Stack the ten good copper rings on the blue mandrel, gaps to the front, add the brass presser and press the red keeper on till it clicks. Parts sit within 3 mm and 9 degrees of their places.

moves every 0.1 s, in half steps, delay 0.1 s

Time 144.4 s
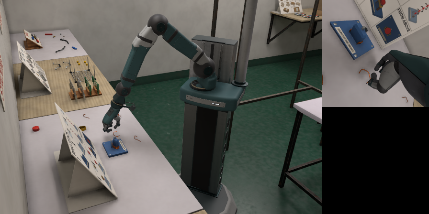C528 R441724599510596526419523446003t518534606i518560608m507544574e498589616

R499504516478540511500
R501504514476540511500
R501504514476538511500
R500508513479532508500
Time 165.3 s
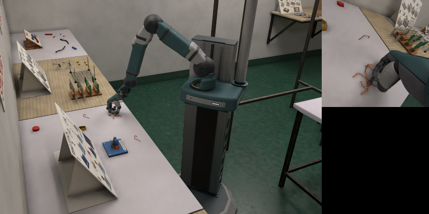C528 R434732654500597477414512550000t518539606i519554608m507544574e492596648

Rt500503501
Rt500500499i500498499
Rt501505496i502492496m500500497
Rt502510493i503487493
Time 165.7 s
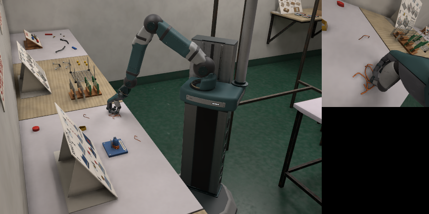C528 R434732654500597477414512550000t518541606i519555607m507544574e492596648

Rt502513492i503487492m500500497
Ri502487492m500500497
Rm500500497
Rm500500497
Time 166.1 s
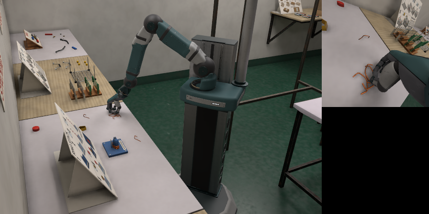C528 R434732654500597477414512550000t518541606i519553607m507544570e492596648

Rm500500497
hold
R500494500t501512493i502489493m500500497
R500486500t501511493m500500497
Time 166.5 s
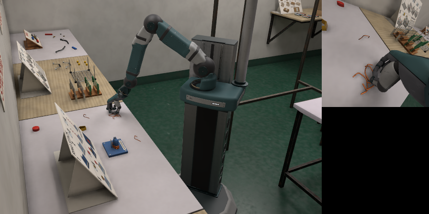C528 R434732654500597477414512550000t518541606i519553608m507544567e492596648

R500476500i502490493m500500497
R500470497502496499500t501510494i502490494m500501498
R498466487505484494500
R496468475510472487500
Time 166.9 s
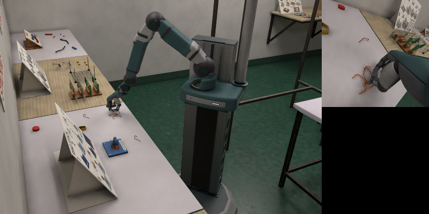C528 R434727654501597478413512549000t518541606i519553608m507545563e494593647

R494478462516456481500i502491494
R494490452518444477500
R495498446519436476500
R496502445519434476500
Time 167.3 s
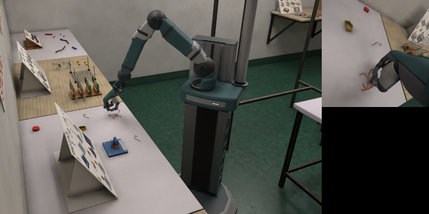C528 R434723647520598493404521520000t518541606i519553608m507545563e496590643

R499504443518434477500
R501504442516434478500
R504504442513432478500
R505506444513432478500
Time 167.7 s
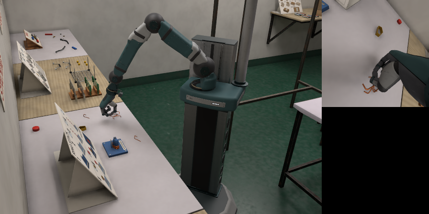C528 R434724636533592518410537477000t518541606i519553608m507545563e493592636

R508506444512432479500
R509504446510432480500
R512504446509432478500
R513504448508432477500
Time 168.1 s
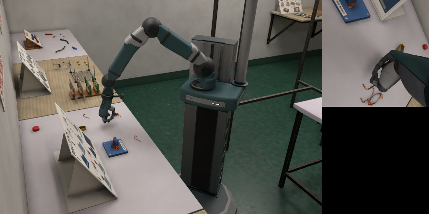C528 R436725626532585542437552443000t518541606i519553608m507545563e490596629

R515504451506430478500
R518504454504430479500
R519502456502432479500
R519502456500432477500
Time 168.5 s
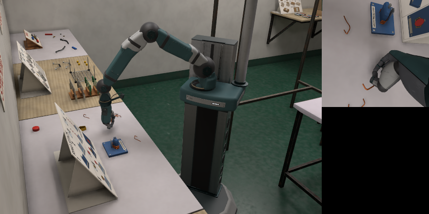C528 R438725617519579558481561423000t518541606i519553608m507545563e489600621

R519500458500432477500
R518500461498432477500
R519498463496432475500
R519496466495434474500
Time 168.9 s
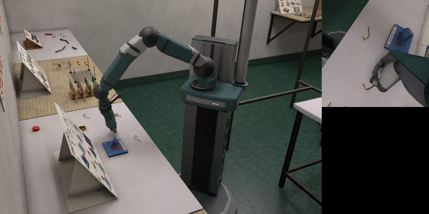C528 R441725608501578563529560425000t518541606i519553608m507545563e488603614

R515498471495444476500
R512502479494454482500
R508508484495468486500
R506514491497478490500
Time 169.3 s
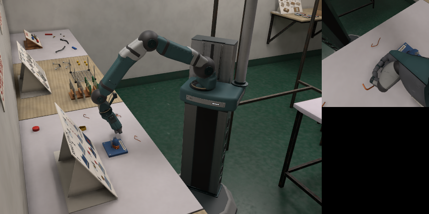C528 R444725602490581558564550441000t518541606i519553608m507545563e488606608

R504510495
hold
R500500500500500500500
hold
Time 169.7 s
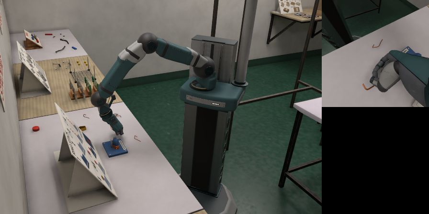C528 R445727601489582556569547445000t518541606i519553608m507545563e487609607

hold
hold
R502508503504514505500
R502516503506526508500t502509495
R502516503505522506500
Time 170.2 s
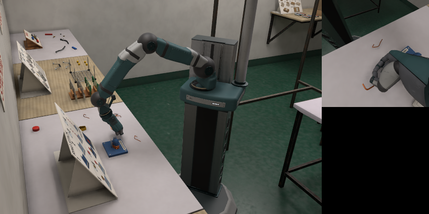C528 R445727601490581557567548443000t518541606i519553608m507545563e487609607

R501510502t501507496i501493495
Rt500502499i500498499
Rt500499500i500501500
Rt500497500i500503500
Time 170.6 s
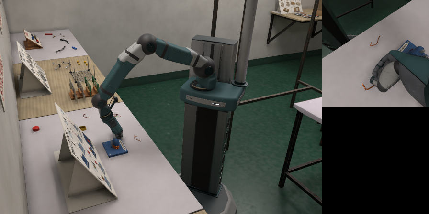C528 R445730602493580560560552438000t518540606i519553608m507545563e486610607

Rt500494500i499506500
Ri499507500m500498503
Ri499507500m500500506
Ri499507501m500500507
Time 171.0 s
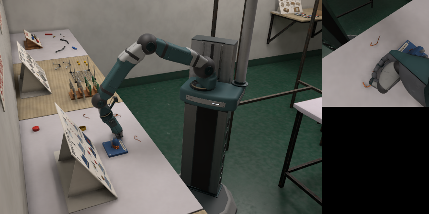C528 R445729602493580560560551438000t518536606i519556607m507545564e486610607

Rm500500503
Ri499506503m500498504
Ri499506503m499499504
hold
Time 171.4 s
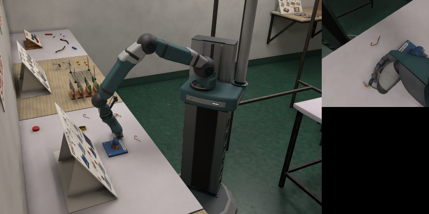C528 R445729602493580560560551438002t518534606i518559606m507543571e486610607

R504504495i499506503
R504502495m500501501
R504496495
R504486495
R502476496500504503500i499503502
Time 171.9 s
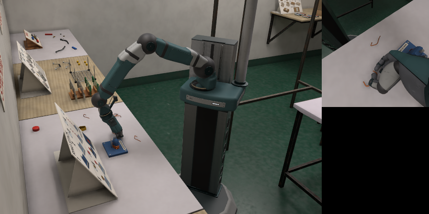C528 R445729602493580560560551438004t518534606i518562608m506544574e486609607

R499468498500510507500i500497499
R496472501502522513500i500495498
R495482504503536520500i501496498
R492494506502552526500
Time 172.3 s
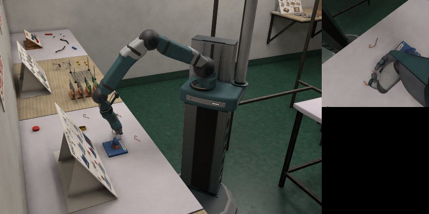C528 R445723602494579561552555435004t518534606i518562609m506544574e489604608

R490500510500562530500
R488502511499566531500i500499500
R490502510496566531500
R490502510493566530500
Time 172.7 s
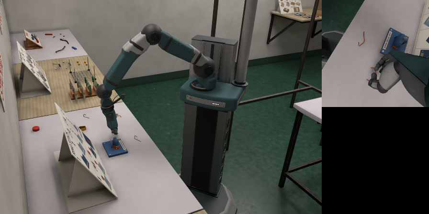C528 R443723604504578562510562422003t518534606i518561608m506544574e491599612

R490502510489568531500
R490502510486568531500
R493502510483566528500
R493502510481566527500
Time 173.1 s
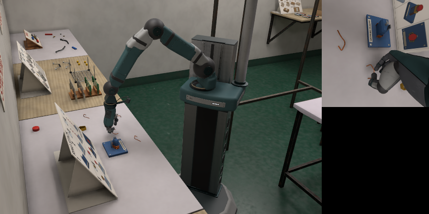C528 R442724605514584552459553425003t518534606i518560608m506544574e494594616

R493502510478566527500
R493502510475564527500
R494502512472564526500
R494504512469562526500
